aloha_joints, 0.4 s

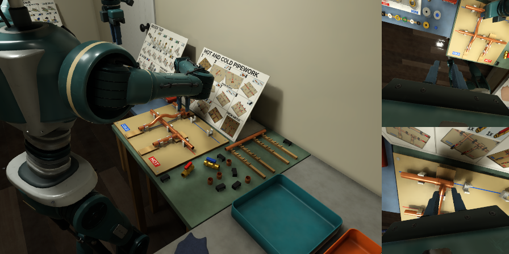R joints 71 15 -85 61 74 -80 44, 558 -91 65, 1 1 -100, 4 -100 -1, 30. L joints 130 34 -117 99 -58 84 32, 444 151 363, 0 0 -100, -40 -92 0, 30. Torso joints 470. Base. Camera -301 -658 683, 70 43 -58, 53 -85 1
[2.276, 0.594, -2.039, 1.728, -1.013, 1.466, 0.555, 0.28, 1.238, 0.270, -1.491, 1.070, 1.287, -1.394, 0.771, 0.27, 0.470, 0.000, 0.000, 0.000]

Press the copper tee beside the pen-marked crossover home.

[2.277, 0.593, -2.038, 1.726, -1.012, 1.468, 0.555, 0.28, 1.231, 0.249, -1.473, 1.051, 1.282, -1.416, 1.054, 0.27, 0.469, 0.000, 0.000, 0.000]
